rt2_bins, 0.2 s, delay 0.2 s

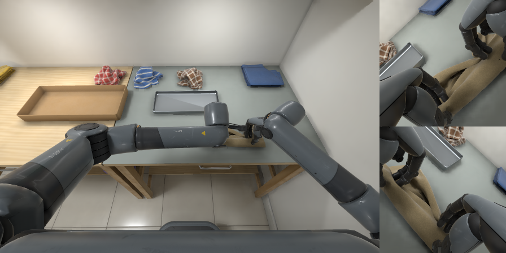R 484 -263 36, -25 0 -97, 95 19 -25, 23, tips 17 27 124, 25 67 124, 6 66 125, -13 40 67. L 483 -117 36, -26 0 -97, -95 19 25, 15, tips 17 -32 123, 25 -63 124, 6 -64 124, -13 -41 63. Base. Head 0 54. Camera 123 0 629, 58 0 -81, 0 -100 0

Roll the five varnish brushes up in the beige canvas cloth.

0 125 128 129 128 135 128 194 128 128 128 128 128 128 128 128 128 128 128 128 126 128 130 128 135 128 211 128 128 128 128 128 128 128 128 128 128 128 128 128 128 128 128 128
